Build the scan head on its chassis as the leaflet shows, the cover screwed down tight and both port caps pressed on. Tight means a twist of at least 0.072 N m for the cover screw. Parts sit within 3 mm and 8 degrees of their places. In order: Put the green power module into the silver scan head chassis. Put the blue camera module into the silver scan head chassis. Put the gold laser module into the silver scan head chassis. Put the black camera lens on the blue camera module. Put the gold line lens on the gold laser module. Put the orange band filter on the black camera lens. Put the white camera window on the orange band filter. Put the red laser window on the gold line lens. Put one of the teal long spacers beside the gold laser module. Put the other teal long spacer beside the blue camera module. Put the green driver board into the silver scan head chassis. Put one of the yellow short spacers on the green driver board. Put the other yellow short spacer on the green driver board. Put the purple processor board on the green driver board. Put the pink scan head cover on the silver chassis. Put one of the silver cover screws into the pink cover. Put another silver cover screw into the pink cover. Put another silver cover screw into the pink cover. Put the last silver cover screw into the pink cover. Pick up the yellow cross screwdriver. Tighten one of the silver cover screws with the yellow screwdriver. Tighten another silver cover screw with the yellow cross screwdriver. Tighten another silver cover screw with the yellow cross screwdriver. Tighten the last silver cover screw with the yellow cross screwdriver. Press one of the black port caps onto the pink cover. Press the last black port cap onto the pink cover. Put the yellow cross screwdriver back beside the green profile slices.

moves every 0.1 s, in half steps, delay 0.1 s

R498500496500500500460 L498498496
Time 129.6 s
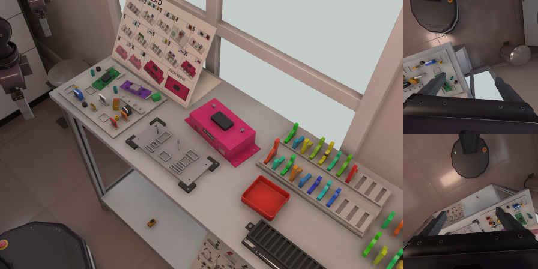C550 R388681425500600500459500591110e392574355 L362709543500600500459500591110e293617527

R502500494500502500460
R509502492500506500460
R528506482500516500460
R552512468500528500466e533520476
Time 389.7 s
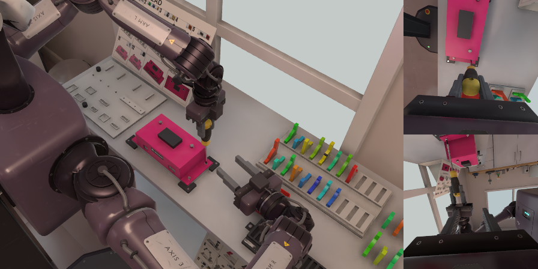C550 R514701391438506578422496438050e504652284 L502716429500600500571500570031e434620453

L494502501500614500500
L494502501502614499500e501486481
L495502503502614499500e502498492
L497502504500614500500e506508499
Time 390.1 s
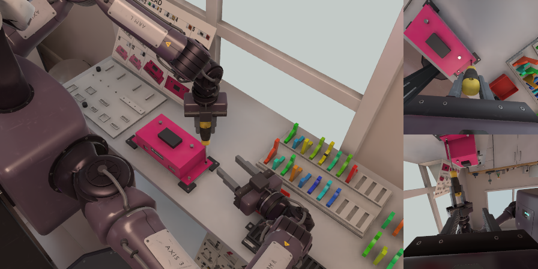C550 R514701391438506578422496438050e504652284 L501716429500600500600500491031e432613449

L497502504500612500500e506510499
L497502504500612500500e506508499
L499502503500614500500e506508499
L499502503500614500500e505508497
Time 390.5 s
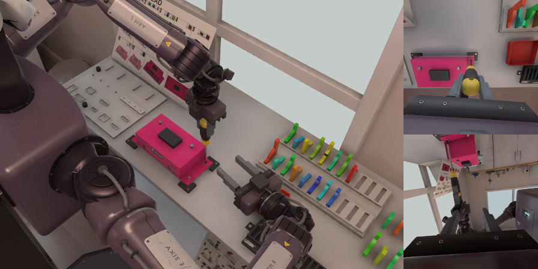C550 R514701391438506578422495438050e504652284 L501716430500600500558500418031e433614449

L498502501500612500500e504506495
L498502501500612500500e504506495
L500502500500614500500e506504494
L500502500500614500500e506508499
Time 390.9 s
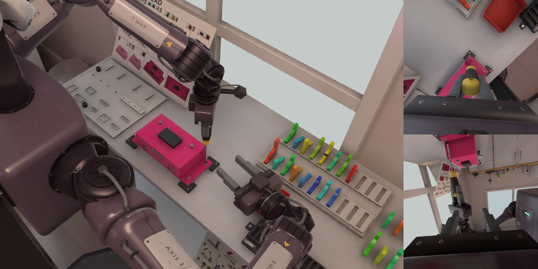C550 R514701391438506578422496438050e504652284 L502716430500600500475500403031e433614448

L499502498500614500500e506510499
L499502498499614498500e505508497
L498502496500614500500e505508497
L498500496500604500500e506508499
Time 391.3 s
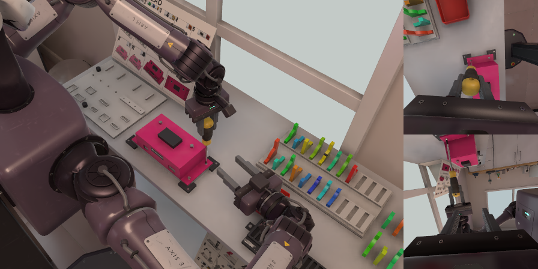C550 R514701391438506578422495438050e504652284 L502716430500600500410500457031e433614448

L497492499500558500500
L496486502498504501500
L495486503498448501500
L494492501499408498500
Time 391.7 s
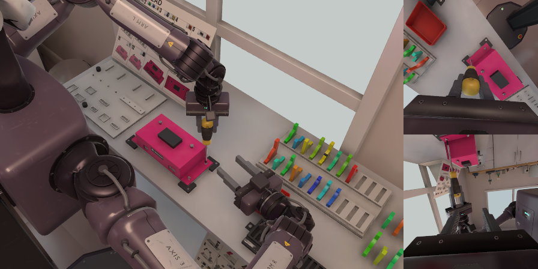C550 R515701391438506578422495438050e504652284 L502715430500600500400500499031e433614448

L494498501502390499500
L495500503500388500500
L496498500500388500500
L494498501500388500500
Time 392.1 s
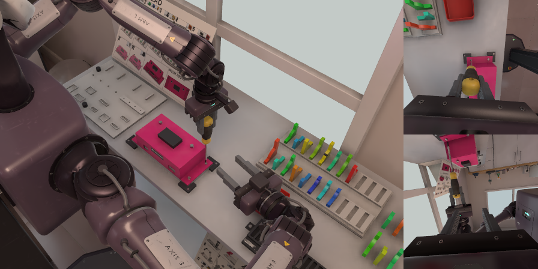C550 R514701391438506578422496438050e504652284 L502714430500600500429500430031e433620454

L493498499500388500500e506518503
L493498499500388500500e504506498
L494498497500388500500e504502495
L494500497500388500500e504502495
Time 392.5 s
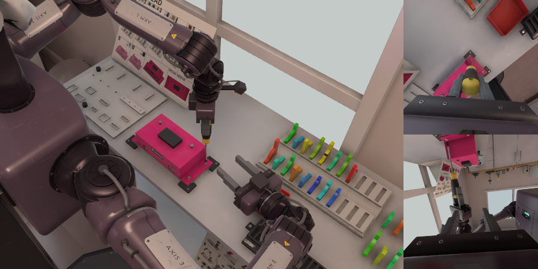C550 R514701391438506578422495438050e504652284 L501714430500600500506500400031e434624456

L495500498500386500500e504504495
L496498497500386500500e503500494
L496498497500388500500e506504494
L496498497500388500500e507508496
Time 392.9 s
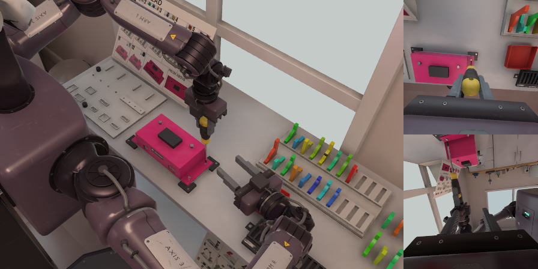C550 R514701391438506578422495438050e504652284 L501714430500600500580500440031e434624457

L496500497500388500500e506506494
L498500496500388500500e506500490
L499498498500388500500e507504492
L497498499500388500500e505502493
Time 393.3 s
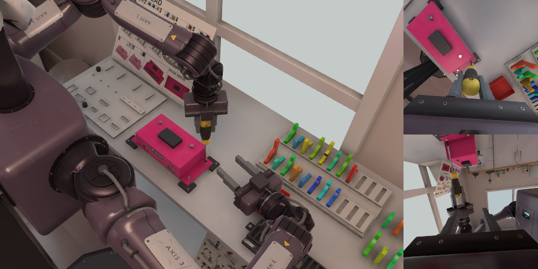C550 R514701391438506578422495438050e504652284 L501715429500600500598500520031e434624456

L497498499500386500500e503500494
L500498500500386500500e505502493
L500498500500388500500e507504492
L498500501500396500500e504498491
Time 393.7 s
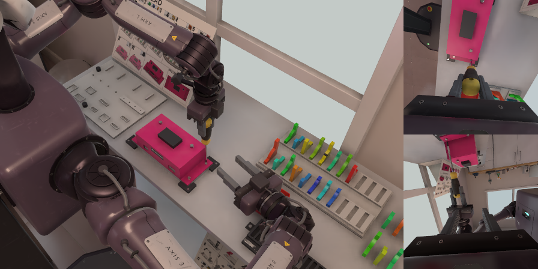C550 R514701391438506578422496438050e504652284 L502715429500600500549500587031e434624456

L497500499500434500500
hold
hold
hold
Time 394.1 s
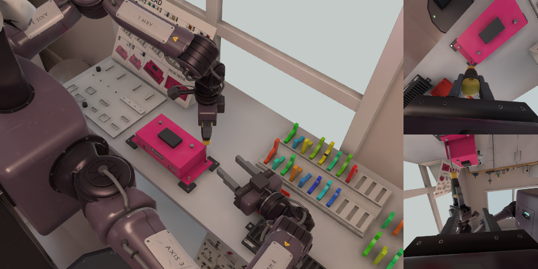C550 R514701391438506578422496438050e504652284 L502715429500600500500500600031e435624455

L496502500499498498500
L496508500499504498500
L495506498500542500500e504490486
L495502498500584500500
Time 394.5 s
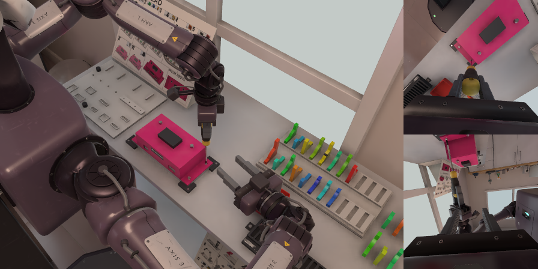C550 R514701391438506578422496438050e504652284 L502716429500600500501500600031e434625456

L492500498500604500500
L490500498500606500500e498472479
L491500500500606500500e498470476
L494500501500606500500e500474475
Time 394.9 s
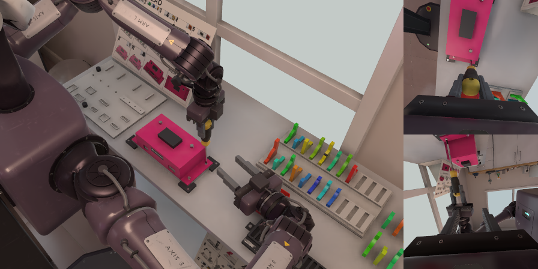C550 R514701391438506578422496438050e504652284 L501716429501600500567500575031e433619453

L494500501501606502500
L494500501500606500500e502490483
L495500503500606500500e503500494
L496500502500606500500e506508499
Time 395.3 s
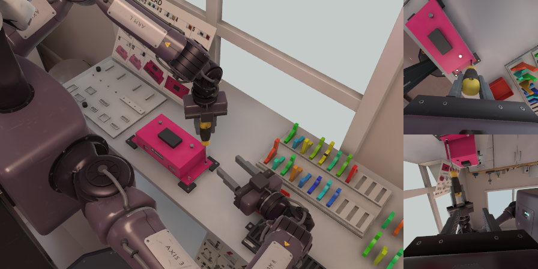C550 R514701391438506578422496438050e504652284 L501716429501600500600499503031e432613449

L496500502500606500500e506508499
L497500504500608500500e504508500
L497500504500608500500e505506497
L498500501500606500500e505506497
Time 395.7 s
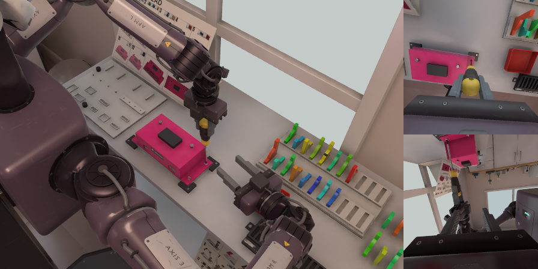C550 R514701391438506578422495438050e504652284 L501716430500600500571500429031e432614449

L498500501500606500500e506506494
L498500501500606500500e506506494
L500500500500606500500e504506495
L500500500500606500500e507508496
